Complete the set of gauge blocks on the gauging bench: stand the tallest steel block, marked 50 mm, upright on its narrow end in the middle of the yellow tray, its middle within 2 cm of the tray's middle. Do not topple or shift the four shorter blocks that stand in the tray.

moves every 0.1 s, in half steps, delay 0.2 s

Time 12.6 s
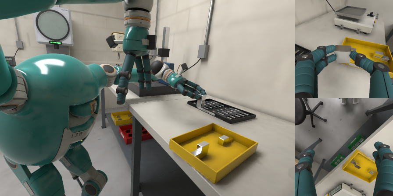C517 R493524340500600500533500594126t500425646i512574647m488574647e450491284 L553539388570538440434501424028t500520643i512475646m488476646e511534495

R436502428 L500506458502464499500
R437502430 L500506456502464499500t500474488i500527490m500522492
R438502432 L500506456502464499500e526490385
R436500433e415516469 L500506456502464499500e518472391
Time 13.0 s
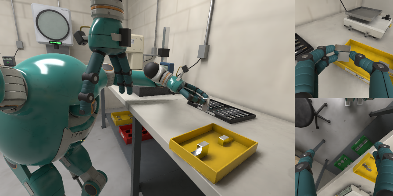C517 R478524324500600500533500594126t500425646i512574647m488574647e435493273 L554540378584539462458502409026t500519643i512474646m488479645e521539473

R435498435 L500504458502464499500e509464395
R445498446 L500504458502464499500e499464397
R459502459 L500510456503464501500e493462400
R481500478 L501510455503464501500e486434403
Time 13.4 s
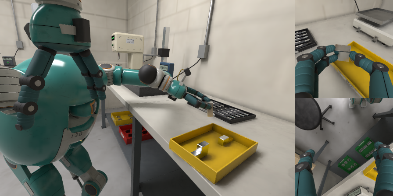C517 R466524311501600500533500594126t500425646i512574647m488574647e416498266 L554541370591539483481503402026t500519643i512474646m488479645e525535449

R494500492 L502514457503466501500e477420407
L506506460502466499500e467422409
L504510461502464499500e459446406
L501512460502464499500e453468403
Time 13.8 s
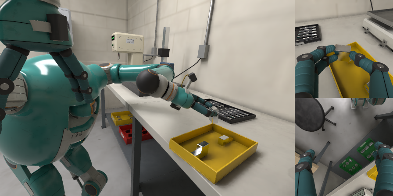C517 R461525305500600500533500594126t500425646i512574647m488574647e408500264 L555544362592539509507505400026t500519643i512474646m488479645e522522428

L501514460502466499500e448484407
L502518462501466502500
L503516463500466500500i500528489e436514408
L501520473502472499500
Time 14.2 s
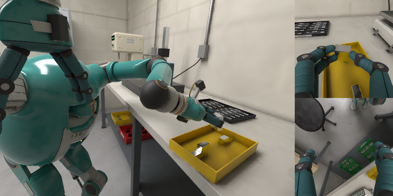C517 R461524305500600500533500594126t500425646i512574647m488574647e408499264 L555547353585538536537506407026t500519643i512474646m488479645e512514408

L500510480502480499500e447516438
L500506491500490500500
L500500496
hold
